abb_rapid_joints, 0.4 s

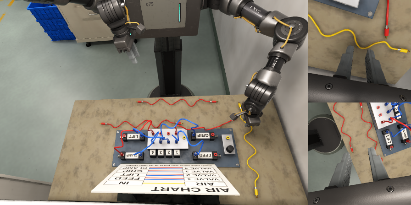R joints 133 28 -94 123 -69 31 -71, 419 -113 494, 11 21 -97, 99 -11 9, 30. L joints 95 38 -118 80 -72 3 -133, 570 404 167, -1 13 -99, -100 -9 0, 22. Torso joints 889. Base. Camera 948 51 1048, -49 -12 -87, -5 99 -11
T_ROB_R: MoveAbsJ [132.5,28.3,-94.4,122.7,-69.3,31.5,-70.7], vmax, fine, tool0;
T_ROB_R: g_MoveTo 30.2;
T_ROB_L: MoveAbsJ [95.3,38.1,-118.3,79.7,-71.9,3.3,-133.2], vmax, fine, tool0;
T_ROB_L: g_MoveTo 21.9;
Set_torso [889.0];
Set_base [0.0,0.0,0.0];

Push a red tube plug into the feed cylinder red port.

T_ROB_R: MoveAbsJ [132.5,28.2,-94.4,122.7,-69.3,31.5,-70.7], vmax, fine, tool0;
T_ROB_L: MoveAbsJ [93.1,38.5,-117.7,83.2,-72.8,0.0,-123.7], vmax, fine, tool0;
Set_base [-0.1,0.0,0.0];
